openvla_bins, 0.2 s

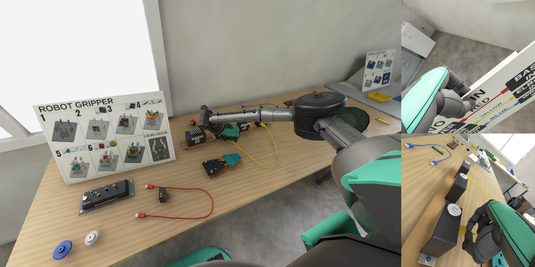R 146 28 707, 16 63 76, 95 -30 5, 0, tips 16 40 107, 19 52 108, 7 45 63, -10 43 56, -22 42 51. L -608 274 -89, 12 72 68, 99 -3 -15, 0, tips 14 -38 125, 19 -51 125, 4 -51 124, -13 -50 121, -27 -54 109. Base. Camera 534, 3 -72 -69

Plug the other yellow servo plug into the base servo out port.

128 127 129 128 128 128 0 128 128 128 128 128 128 128 128 128 128 128 128 128 128 128 128 128 128 128 128 128 0 128 128 128 128 128 128 128 128 128 128 128 128 128 128 128 128 128 128
